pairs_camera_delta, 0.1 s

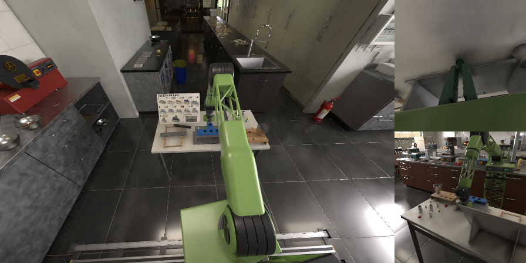R 115 -30 1307, 1 86 52, 100 -3 3, 10. Base. Camera 938, 0 -69 -72

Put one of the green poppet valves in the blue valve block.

position x=+0 y=-2 z=-3 rotation rx=+0.1 ry=+0.0 rz=+0.0 grip=-10 | base forward=+0 left=+0 turn_left=+0.0
